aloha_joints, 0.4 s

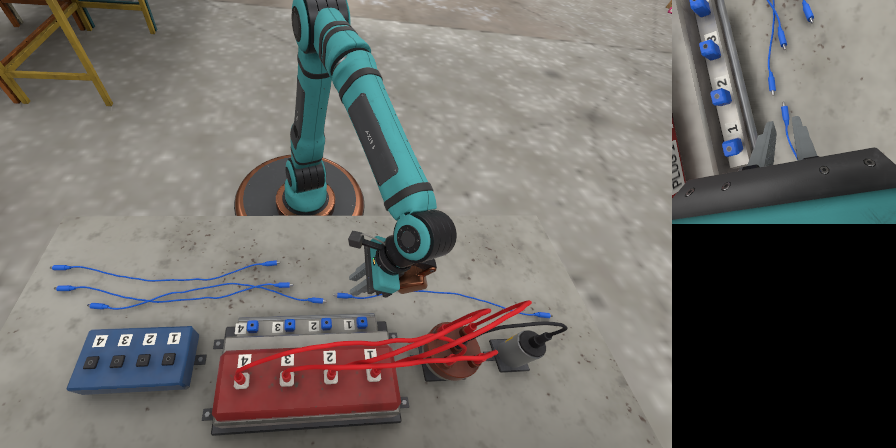R joints 5 6 102 -23 83 -64, 659 -134 76, -19 -37 -91, -90 43 1, 24. Base. Camera 892 -355 720, -50 32 -81, 44 89 8
[0.079, 0.099, 1.783, -0.403, 1.442, -1.114, 0.21, 0.000, 0.000, 0.000]

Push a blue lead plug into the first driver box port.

[0.090, 0.113, 1.834, -0.413, 1.391, -1.052, 0.21, 0.000, 0.000, 0.000]
